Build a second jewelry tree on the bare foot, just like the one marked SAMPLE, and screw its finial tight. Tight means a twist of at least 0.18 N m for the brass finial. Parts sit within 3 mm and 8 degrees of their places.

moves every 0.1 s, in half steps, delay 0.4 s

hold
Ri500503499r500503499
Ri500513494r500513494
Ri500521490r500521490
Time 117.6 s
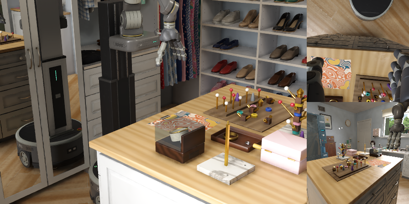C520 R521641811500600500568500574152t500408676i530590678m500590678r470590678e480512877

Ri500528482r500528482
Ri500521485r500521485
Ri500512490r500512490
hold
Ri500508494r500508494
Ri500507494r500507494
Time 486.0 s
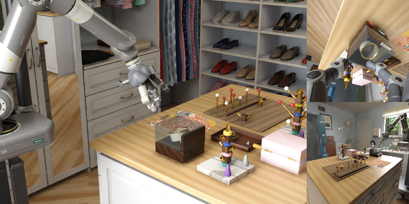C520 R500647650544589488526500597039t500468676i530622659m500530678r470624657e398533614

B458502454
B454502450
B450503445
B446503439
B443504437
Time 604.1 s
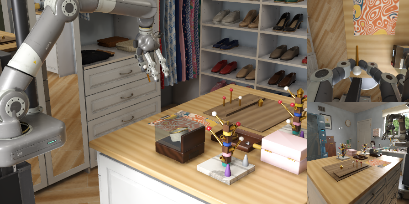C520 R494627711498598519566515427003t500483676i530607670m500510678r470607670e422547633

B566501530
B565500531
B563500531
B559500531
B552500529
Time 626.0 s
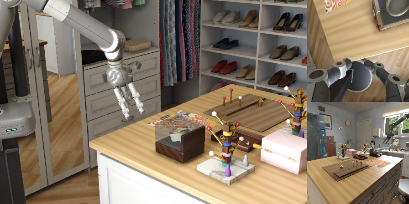C520 R466647660512596525538519409027t500473676i530625657m500524678r470625657e370533643

R500500500 B430506417
B430506418
B430506419
B431506419
B432506420
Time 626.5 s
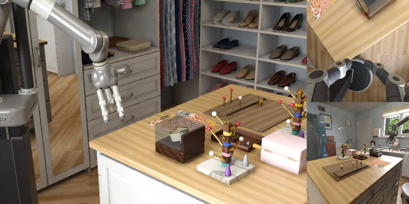C520 R454647653520596520504519402027t500473676i530625657m500524678r470625657e358533667

B433506422
B434505424
B436505427
B438505429
B441504433
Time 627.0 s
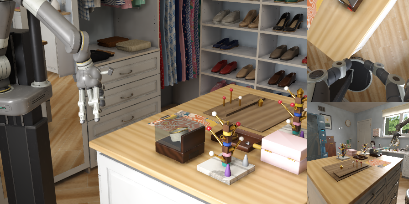C520 R441647651525596513473519406027t500473676i530625657m500524678r470625657e355533695

B444504437
B448504440
R500500500 B451503445
B454503451
B458502455
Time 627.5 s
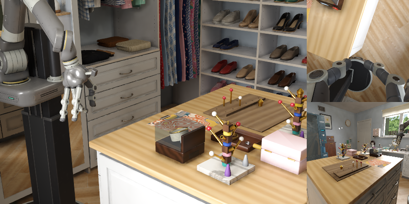C520 R431647652527596506450519416027t500473676i530625657m500524678r470625657e360533719

B463502460
R500500498 B468502465
B472501471
B476501478
R502500502 B481501482
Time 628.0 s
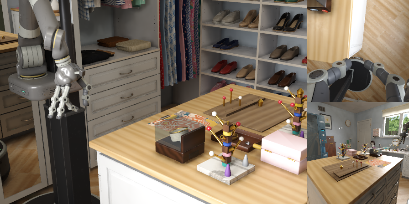C520 R424647656528596500433519428027t500473676i530625657m500524678r470625657e367533735

B486501487
R500500500 B491501492
hold
B496500503
B488500512
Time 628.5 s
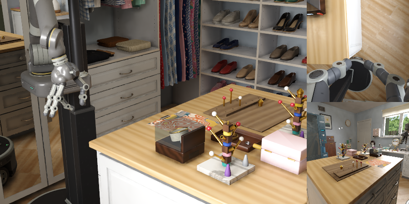C520 R420647658528596497425519436027t500473676i530625657m500524678r470625657e373533742

B478500526
B468499543
R506500504 B459498557
R506500504 B451497566
B445496573
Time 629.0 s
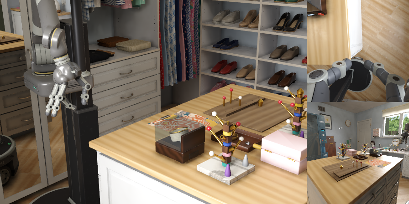C520 R425647661528596497426520436028t500473676i530625657m500524678r470625657e379533746

B440495578
B437494580
R500498502 B436494580
B436494578
B438494574
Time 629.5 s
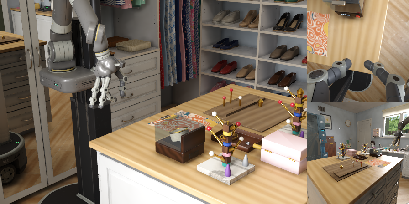C520 R472647692528596503442520421028t500473676i530625657m500524678r470625657e410533766

B442495569
B448495560
B455496552
R496500496 B462497541
B472497529
